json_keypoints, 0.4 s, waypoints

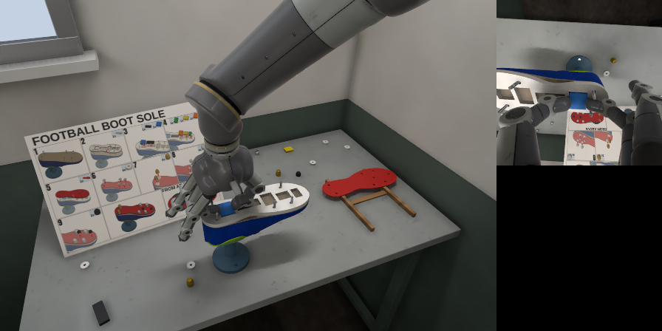R 546 430 165, 17 4 -98, -34 94 -2, 23, tips 0 -26 158, 30 96 176, 0 20 160, -30 109 170. Base. Camera 27 379 656, 81 0 -59, -1 -100 -2
{"arm": {"points": [525.2, 425.7, 283.3, 552.7, 409.9, 165.6, 538.4, 450.0, 164.6], "thumb": [0.0, -25.7, 158.4], "index": [30.3, 96.0, 176.1], "middle": [0.0, 20.2, 160.3], "ring": [-30.3, 108.5, 170.0]}, "base": [0.0, 0.0, 0.000]}

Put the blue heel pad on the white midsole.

{"arm": {"points": [532.2, 421.7, 299.1, 551.1, 416.3, 179.9, 541.7, 442.4, 180.4], "thumb": [0.0, -21.1, 156.2], "index": [30.3, 95.9, 176.2], "middle": [0.0, 14.4, 157.9], "ring": [-30.3, 108.8, 169.9]}}
